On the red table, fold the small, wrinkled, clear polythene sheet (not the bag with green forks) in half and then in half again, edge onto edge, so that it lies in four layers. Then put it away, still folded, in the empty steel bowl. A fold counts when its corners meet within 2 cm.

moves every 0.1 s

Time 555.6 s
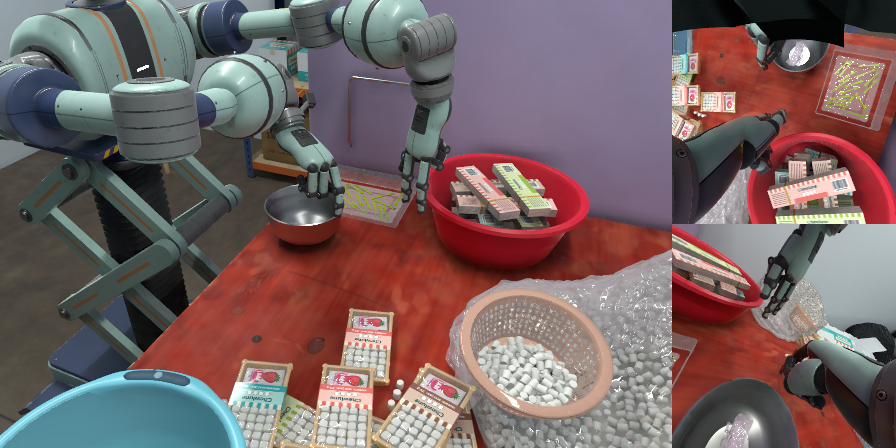C534 R493619443502599484564487425000t531582590i520592625m505535574r490532570e444558396 L549598445567567532556426536000t555397575i527356597m505459564r482355597e489552505

R481497530510494501500e500479507
R481497529510495502500e499481505
R482497527509495502500
R488498517506497501500
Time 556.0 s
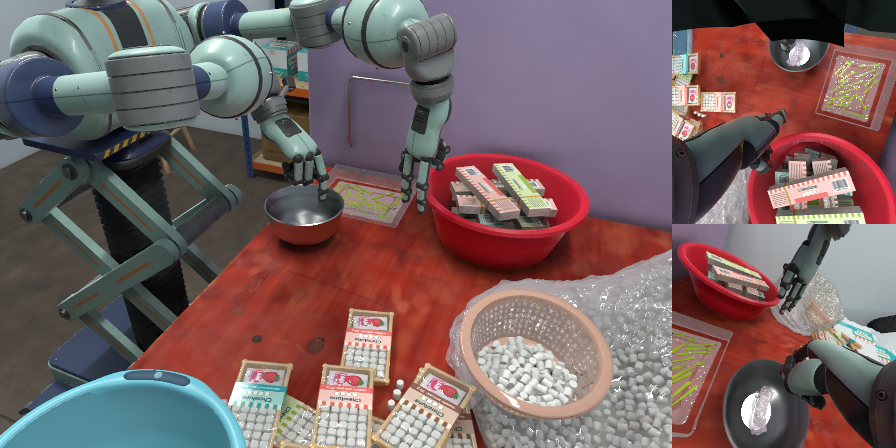C534 R484618457500600499571499429000t531582590i520592625m505535574r490532570e444549399 L549598445567567532556426536000t555397575i527356597m505459564r482355597e489552505

hold
R499500501
hold
R499501501
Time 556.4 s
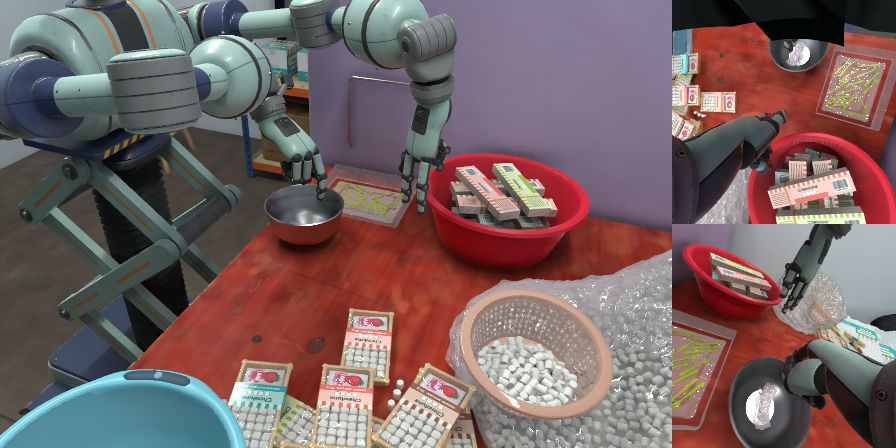C534 R484618457500600500571500429000t531582590i520592625m505535574r490532570e444550399 L549598445567567532556426536000t555397575i527356597m505459564r482355597e489552505

R499510500502499502500
R500519498504499504500
R501524497505500505500
R501523498505501504500
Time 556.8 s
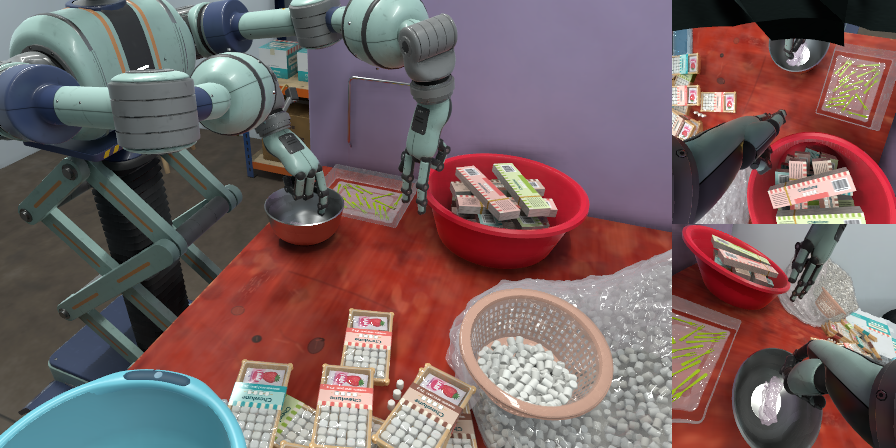C534 R484627457494600506571508430000t531582590i520592625m505535574r490532570e444555396 L549598445567567532556426536000t555397575i527356597m505459564r482355597e489552505

R500514500
R499504501501500501500
hold
hold
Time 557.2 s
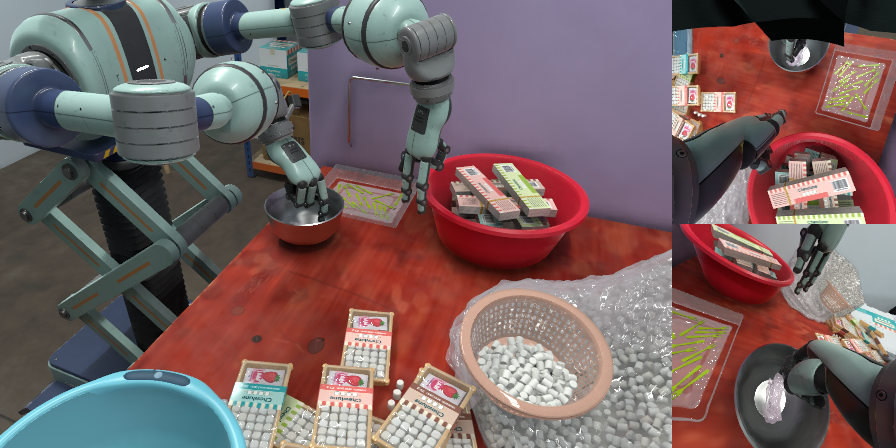C534 R484629457493599508571511430000t531582590i520592625m505535574r490532570e443558395 L549598445567567532556426536000t555397575i527356597m505459564r482355597e489552505

R500506499
R501512497e500506499
R501509498e500505499
R500502500
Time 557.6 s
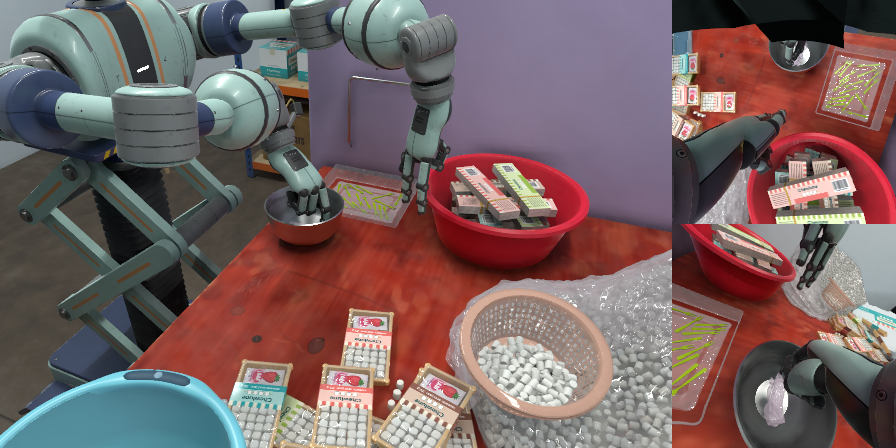C534 R485633456493599508571511430000t531582590i520592625m505535574r490532570e443559395 L549599445567567532556426536000t555397575i527356597m505459564r482355597e489552505

hold
hold
hold
R499501501
R498502501
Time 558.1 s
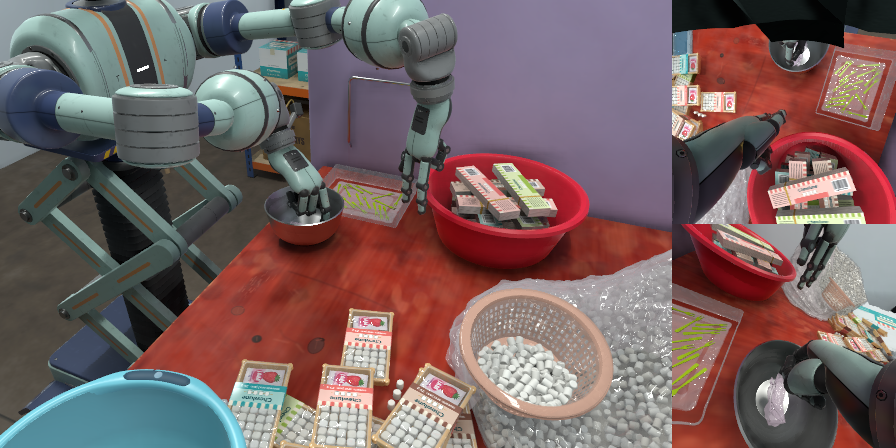C534 R485633456493599508571511430000t531582590i520592625m505535574r490532570e444559395 L549598445567567532556426536000t555397575i527356597m505459564r482355597e489552505

R498502502
R498502502
R498503502
R498503502
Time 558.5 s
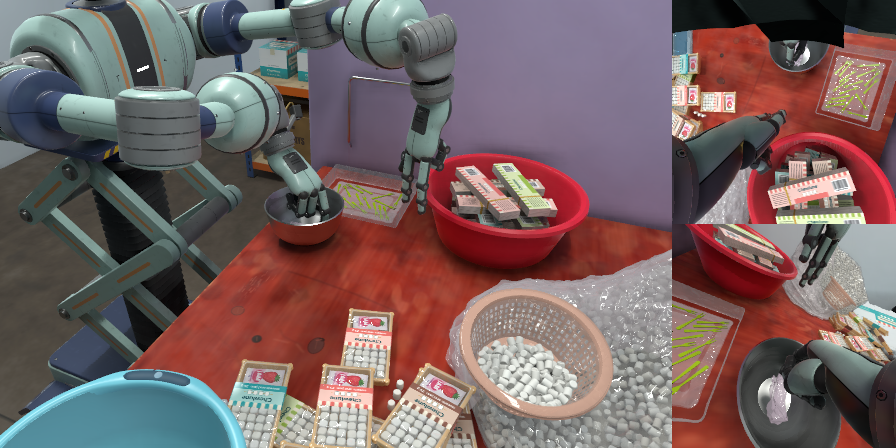C534 R485634457493599508571511430000t531582590i520592625m505535574r490532570e444560396 L549598445567567532556426536000t555397575i527356597m505459564r482355597e489552505

R499502502
R499502502
R498502502
R498502501
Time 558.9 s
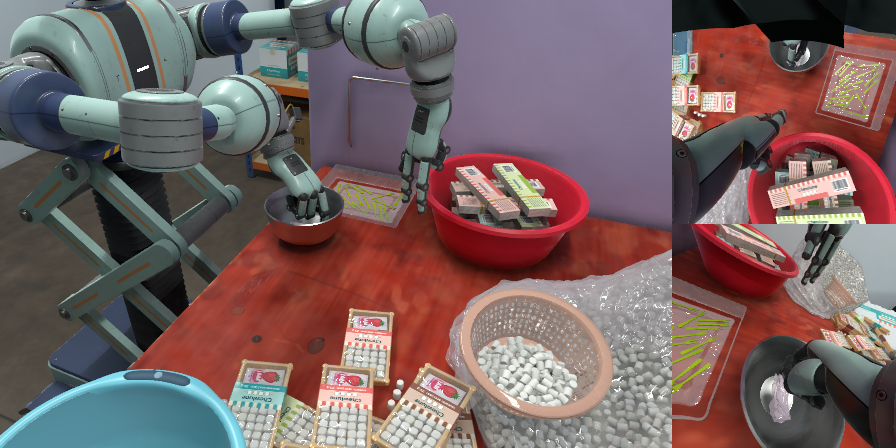C534 R485636457493599508571511430000t531582590i520592625m505535574r490532570e444561396 L549598445567567532556426536000t555397575i527356597m505459564r482355597e489552505

R498502501
R498502502
R498502502
R499502502
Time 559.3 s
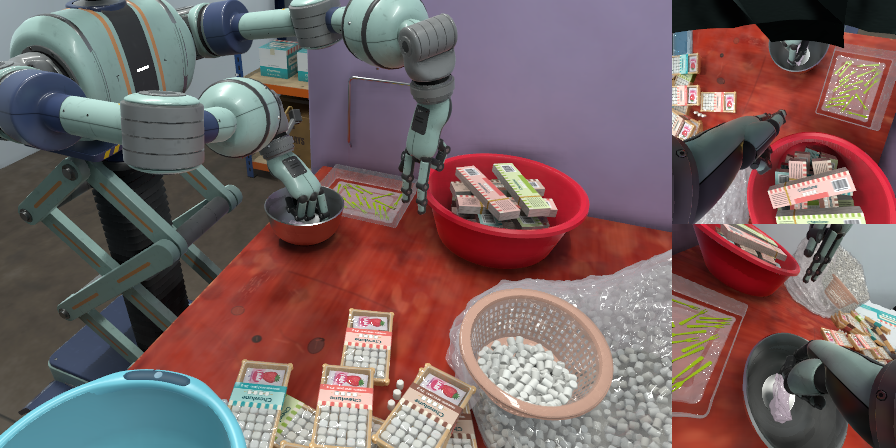C534 R484637458493599507571510430000t531582590i520592625m505535574r490532570e445562397 L549598445567567532556426536000t555397575i527356597m505459564r482355597e489552505

R499503502
R498503502
R499499500i501498500
Ri502498500
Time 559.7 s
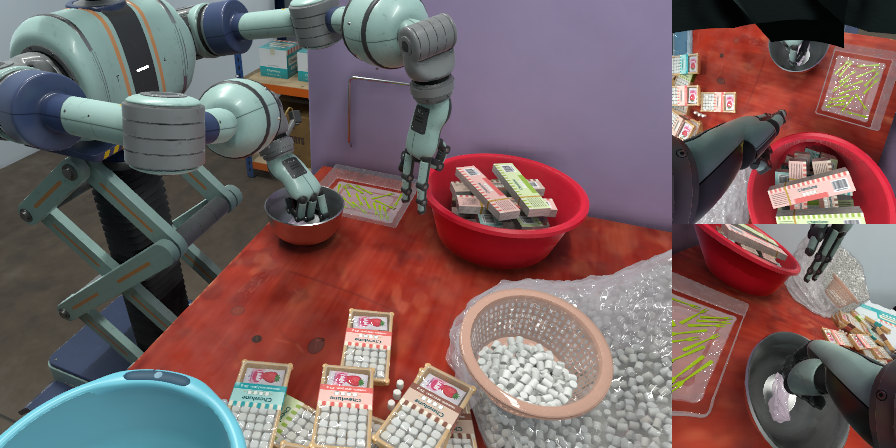C534 R484637458493599507571510430000t531582590i520591625m505535574r490532570e445563397 L549598445567567532556426536000t555397575i527356597m505459564r482355597e489552505

hold
Ri501499500
hold
Ri500500501
hold
R498500501i500499500
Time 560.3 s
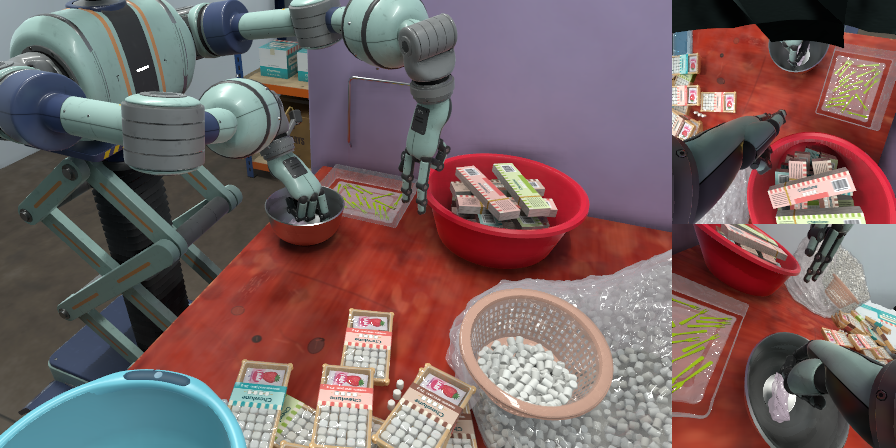C534 R484637458493599508571510430000t531582590i521592626m505535574r490532570e445562397 L549598445567567532556426536000t555397575i527356597m505459564r482355597e489552505

R497502502i500498500
R497503503
R498502503
R498502502
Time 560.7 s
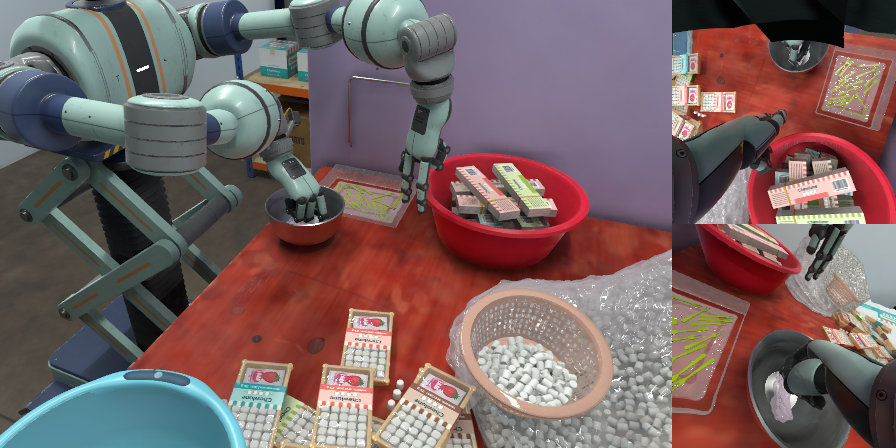C534 R484638458493599508571510430000t531582590i521591625m505535574r490532570e445563397 L549598445567567532556426536000t555397575i527356597m505459564r482355597e489552505

R498501502i501498500
R497501503i502498500
R497501503i501499500
R498501502
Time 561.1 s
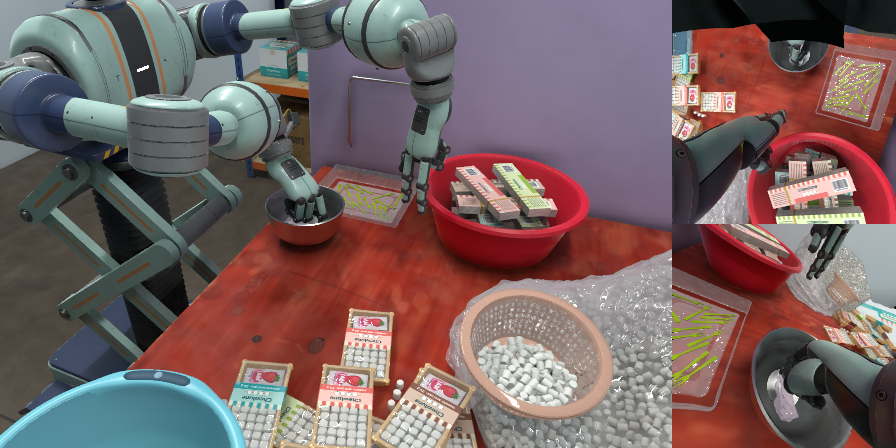C534 R483639459493599507571510430000t531582590i521591625m505535574r490532570e446564398 L549598445567567532556426536000t555397575i527356597m505459564r482355597e489552505

R498501502i500499501
R498501502
R498501502i500497501
R498501501i500496501
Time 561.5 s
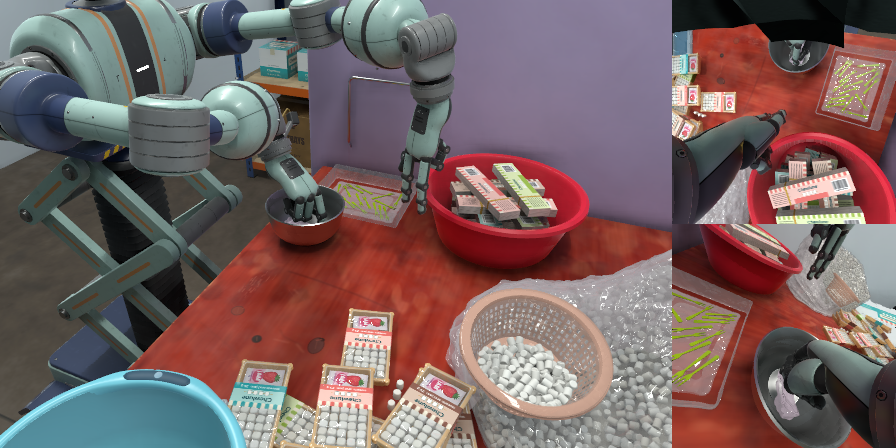C534 R483639460493600507571510430000t531582590i521592626m505535574r490532570e446564399 L549598445567567532556426536000t555397575i527356597m505459564r482355597e489552505

Ri501494501
Ri501492500
hold
hold
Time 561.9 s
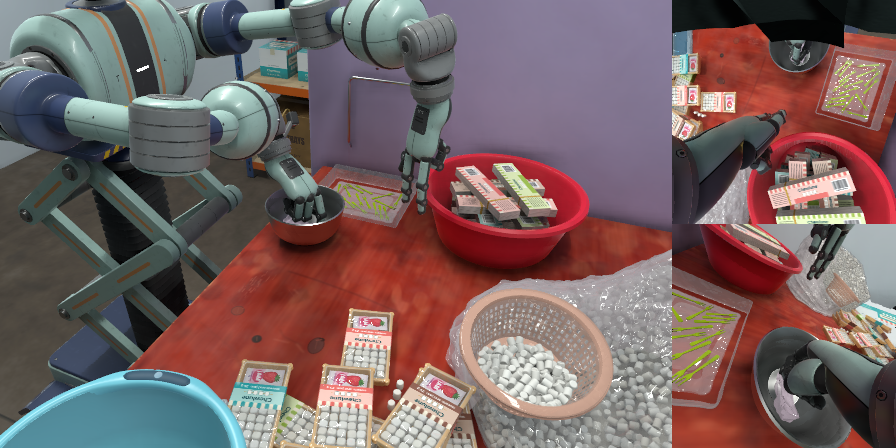C534 R483639460493600507571510430000t531582590i521589625m505535574r490532570e446564399 L549598445567567532556426536000t555397575i527356597m505459564r482355597e489552505

hold
Ri502498500
Ri502500500
Ri502502500
Ri502503501
R499501501i501502501
R499502500i500501501
Ri499498501
Ri498497501
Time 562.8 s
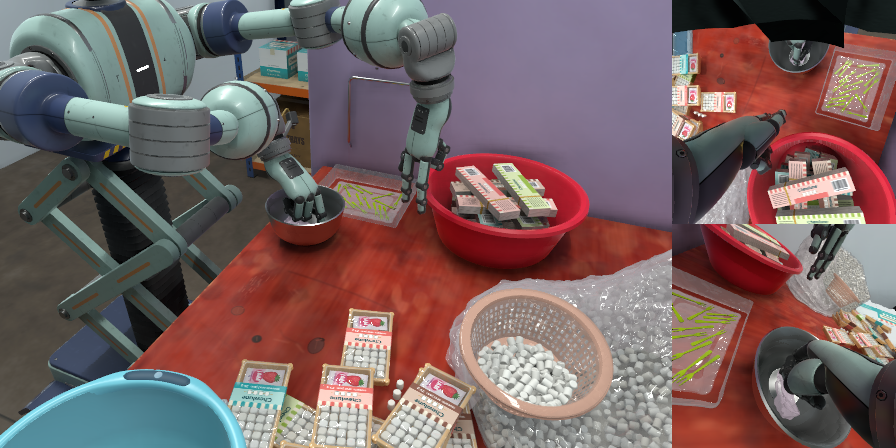C534 R483639460494600507571510430000t531582590i521592626m505535574r490532570e446564399 L549598445567567532556426536000t555397575i527356597m505459564r482355597e489552505

Ri498495500
hold
Ri500497499
Ri501496499
Ri502496500
Rt500501498i503496500
Ri503496501
Ri503496502
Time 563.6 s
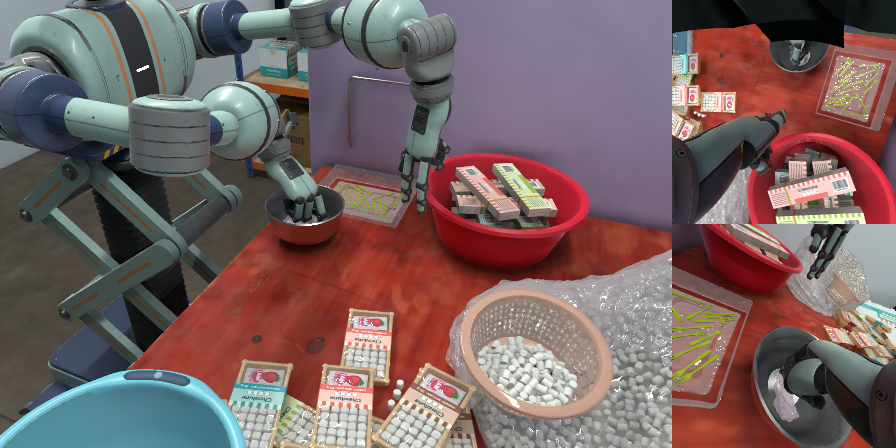C534 R483639460493600507571510430000t531582589i521590624m505535574r490532570e446564399 L549598445567567532556426536000t555397575i527356597m505459564r482355597e489552505

R499499501i502494502
R499498501i501494502
R499497500i499497501
R499496500i499500500
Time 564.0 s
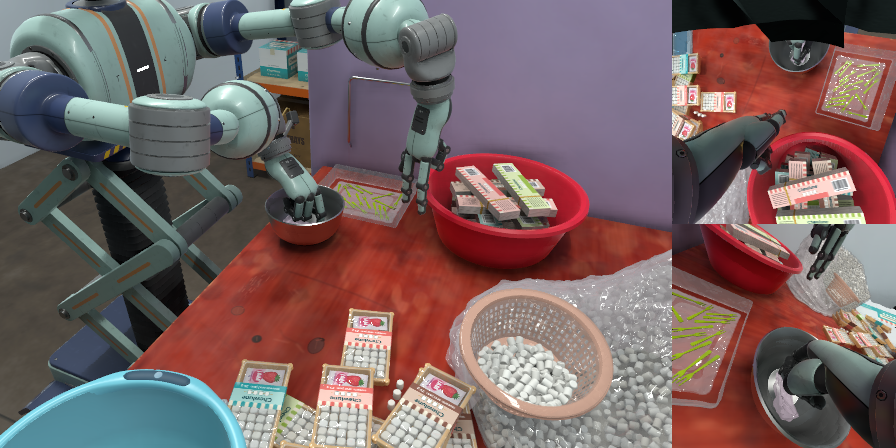C534 R483638460493599507571510430000t532581591i522589626m505535574r490532570e446564398 L549598445567567532556426536000t555397575i527356597m505459564r482355597e489552505

R499495501i499501499
R499494501
R499493500
R499491499
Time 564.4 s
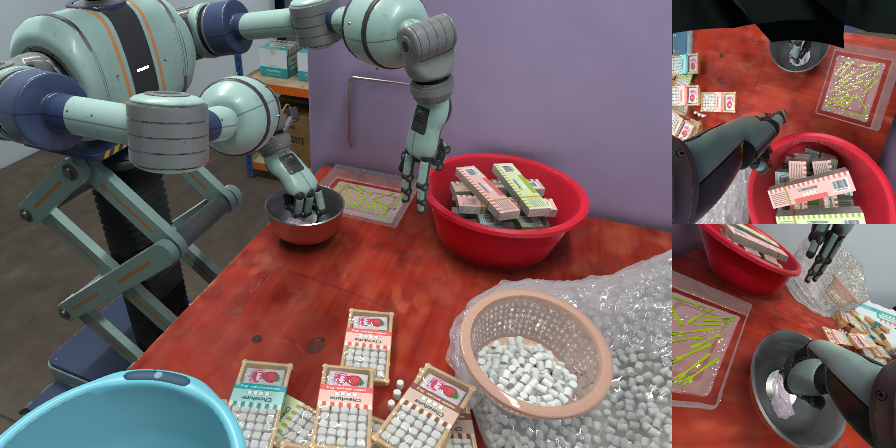C534 R483636460493599508571510430000t531582590i521591625m505535574r490532570e446563398 L549598445567567532556426536000t555397575i527356597m505459564r482355597e489552505

R499488499
R499485499
R500484499
R500487499
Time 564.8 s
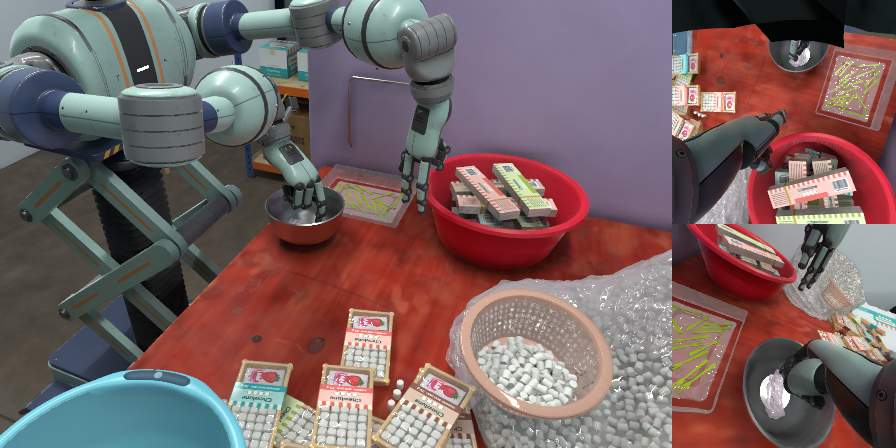C534 R483631459493599508571510430000t531582589i521591625m505535574r490532570e445559397 L549598445567567532556426536000t555397575i527356597m505459564r482355597e489552505

hold
hold
R498499501
hold
R499493501
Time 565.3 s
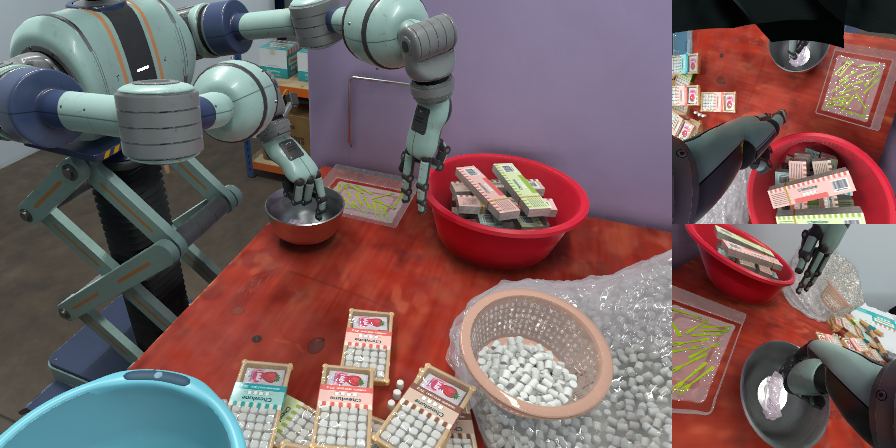C534 R483629459493599508571511430000t531582589i521591625m505535574r490532570e444559397 L549598445567567532556426536000t555397575i527356597m505459564r482355597e489552505

R499480501
R500472498499500499500e496484499
R504475492496501499500
R509483484493503498500
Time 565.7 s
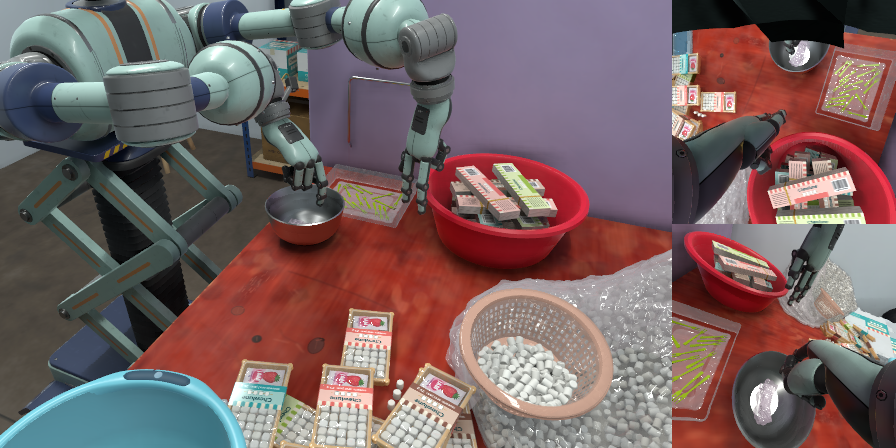C534 R484620457494600505570508429000t531582589i521591625m505535574r490532570e443552397 L549598445567567532556426536000t555397575i527356597m505459564r482355597e489552505

R514493476489505497500
R517500470486506497500
R518502469485507497500
R518501469485507496500
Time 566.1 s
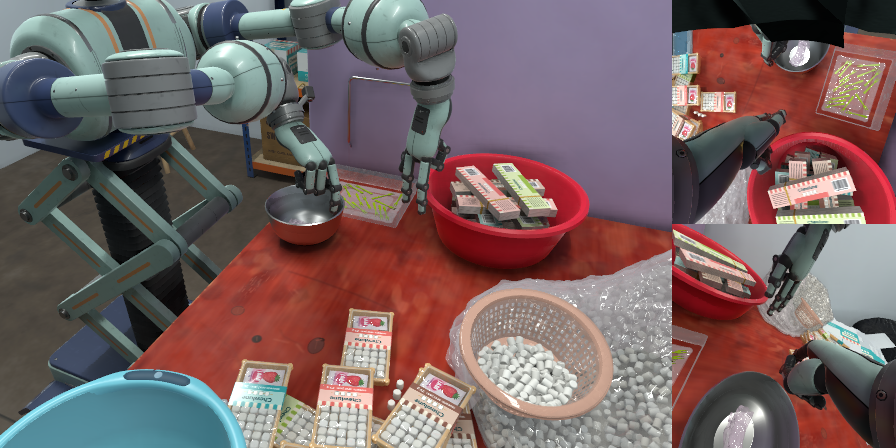C534 R492619444497599487564492424000t531582589i521591625m505535574r490532570e443550398 L549598445567567532556426536000t555397575i527356597m505459564r482355597e489552505

R518501469486506495500e504500507
R515501474488505496500
R508500486493503498500
hold
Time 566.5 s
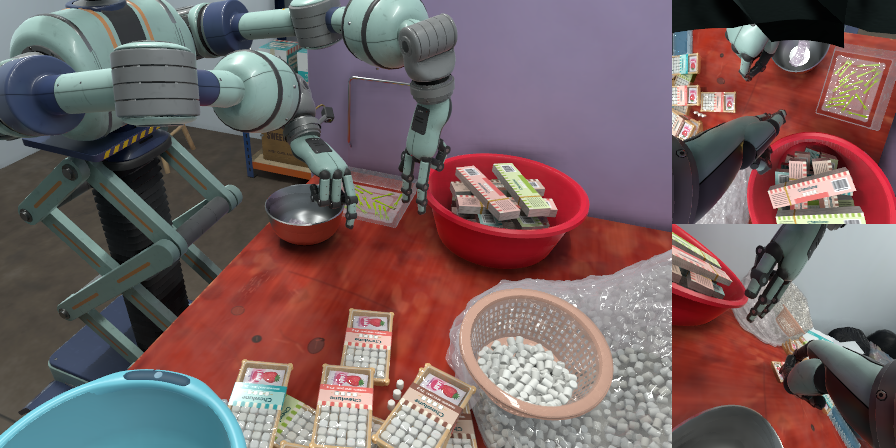C534 R499619433501596471558476422000t531582589i521591625m505535574r490532570e444549400 L549598445567567532556426536000t555397575i527356597m505459564r482355597e489552505

hold
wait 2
R499500501
hold
hold
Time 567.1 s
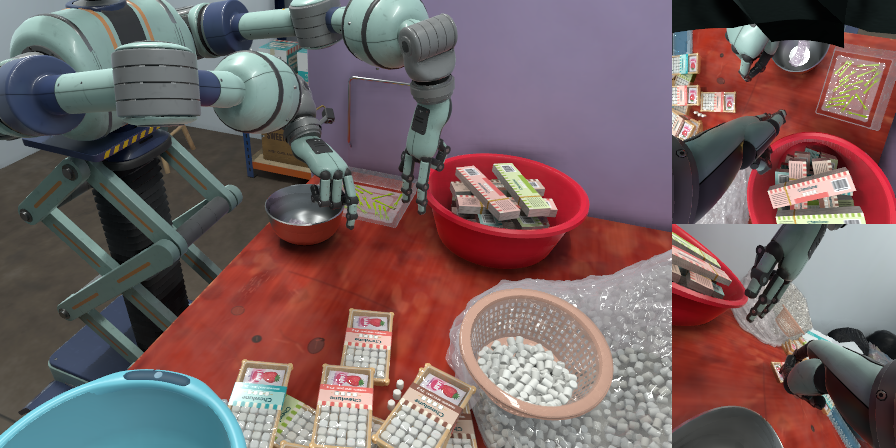C534 R499619433501596471558476422000t531582589i521591625m505535574r490532570e444549400 L549598445567567532556426536000t555397575i527356597m505459564r482355597e489552505

hold
R495485491t495474523i495489500m501505501r500508497
R491471480t486432535i495492500e483474486
R488468475502497500500i496499500m500505501e475469479
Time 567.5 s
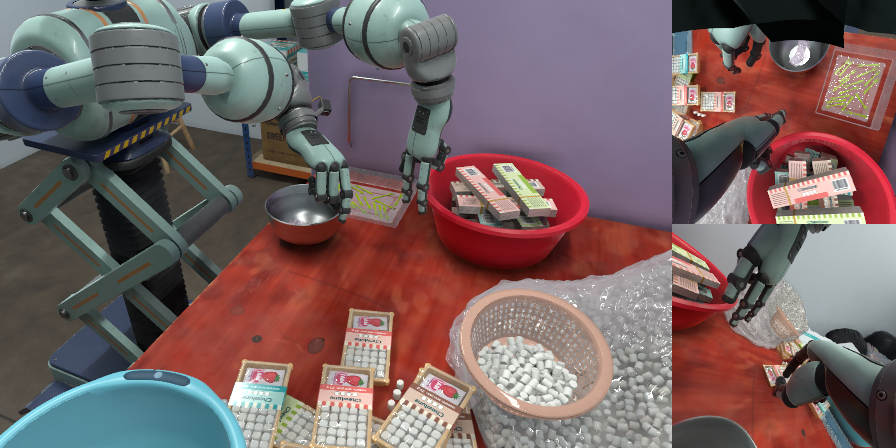C534 R497614429501596471558476422000t526556613i517584625m506539575r490538567e440543397 L549599445567567532556426536000t555397575i527356597m505459564r482355597e489552505

R488474476504493501500t489450511i498507500m500504500e471481471
R488482476506488503500t494472501i499510500m500503499e468494464
R489487476507485503500t498480500i500510500
R488489477508484503500t499485500i500510500e462510460
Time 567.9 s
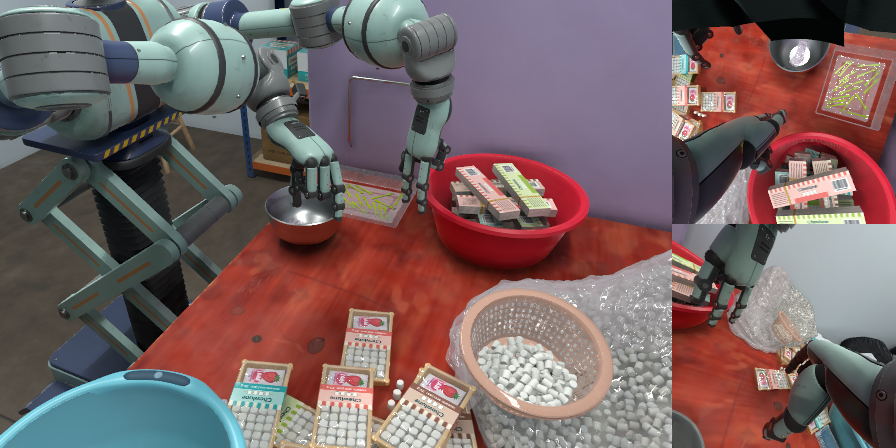C534 R492605418502598480573485433056t515499625i515596625m506543574r490540566e425536382 L549598445567567532556426536000t555397575i527356597m505459564r482355597e489552505

R488489478509484503500t500488499i500510499
R488489478509484502500t500491498i500507498
R488488477508484502500
R488489477508484503500t500498499
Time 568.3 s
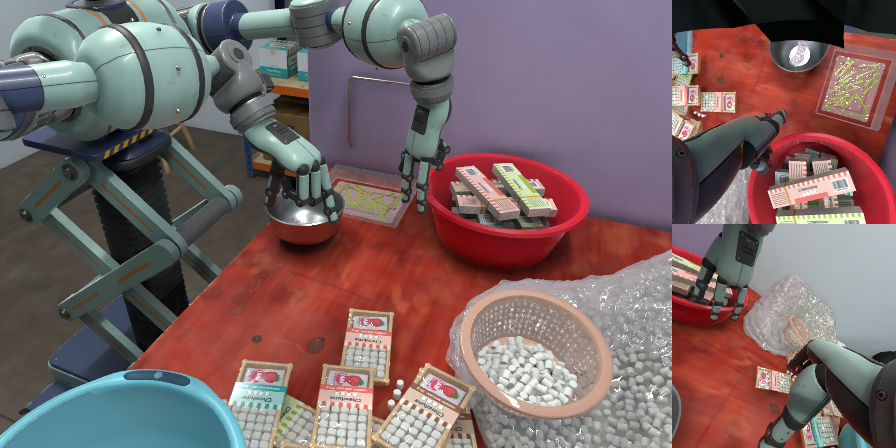C534 R487600408501600493587496451069t515488623i515602625m506543574r490540566e406541367 L549598445567567532556426536000t555397575i527356597m505459564r482355597e489552505

R489490479508485503500
R493493487505490501500
hold
hold
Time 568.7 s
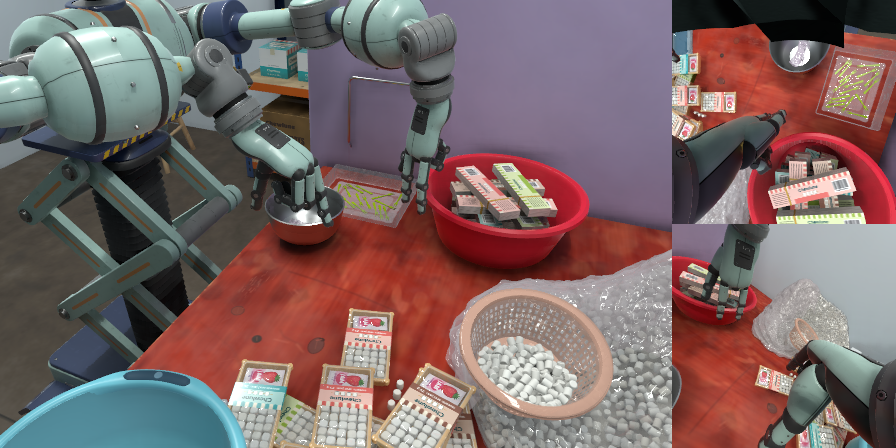C534 R485598404500600500592500462069t515488623i515601625m506543574r490540566e394545362 L549598445567567532556426536000t555397575i527356597m505459564r482355597e489552505

hold
hold
hold
hold
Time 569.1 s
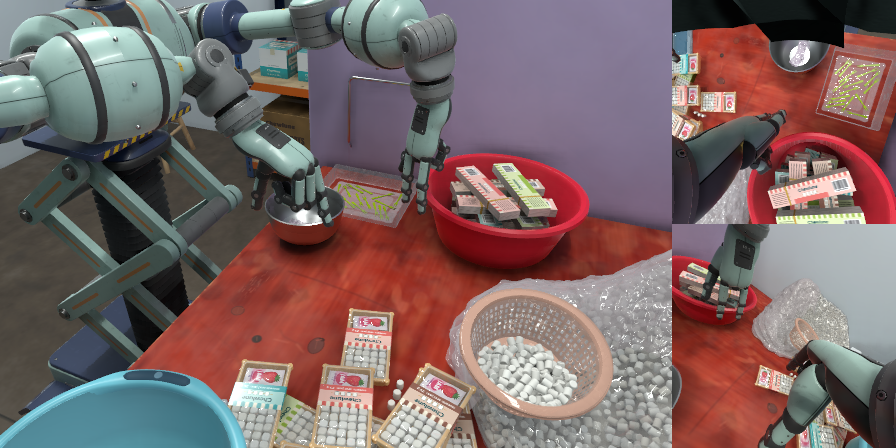C534 R485598404500600500592500462069t515488623i515601625m506543574r490540566e395545362 L549598445567567532556426536000t555397575i527356597m505459564r482355597e489552505

hold
hold
hold
hold
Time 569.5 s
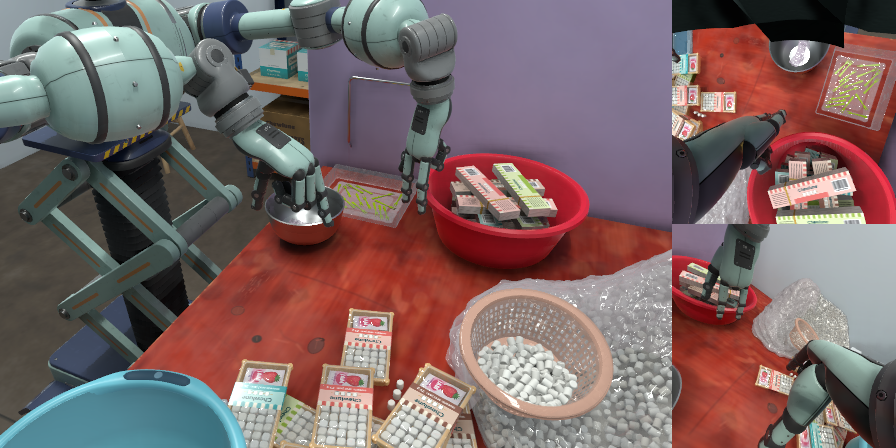C534 R485598404500600500592500461069t515488623i515601625m506543574r490540566e395545362 L549598445567567532556426536000t555397575i527356597m505459564r482355597e489552505

hold
hold
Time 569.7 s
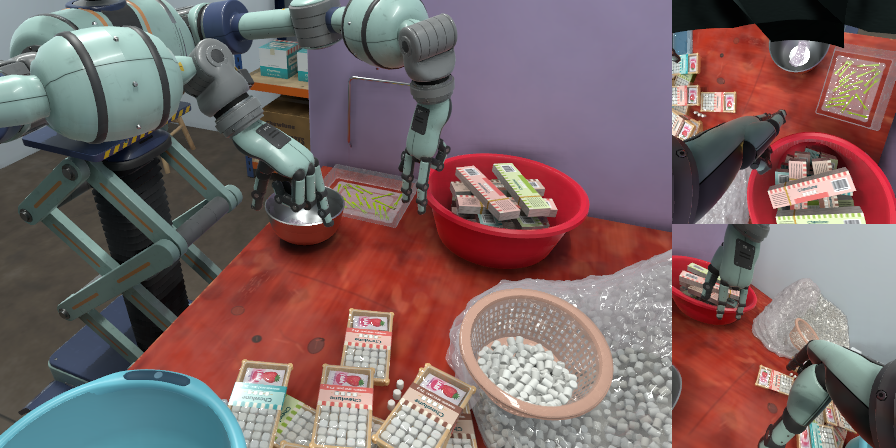C534 R485598404500600500592500461069t515488623i515601625m506543574r490540566e395545362 L549598445567567532556426536000t555397575i527356597m505459564r482355597e489552505

hold
hold
hold
hold
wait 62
done
